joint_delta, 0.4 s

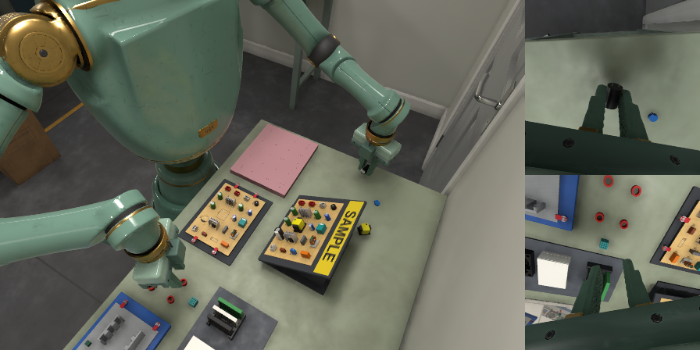R joints 23 62 -38 130 89 -101 41, 346 -273 922, 13 12 -98, -67 74 0, 26. L joints 30 32 -31 93 82 -122 -24, 454 280 845, 0 1 -100, 100 -7 0, 17. Torso joints 387. Base. Camera 648 -369 1585, -41 47 -79, 74 67 1

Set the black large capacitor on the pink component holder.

L439521461642524465615497 B500500500
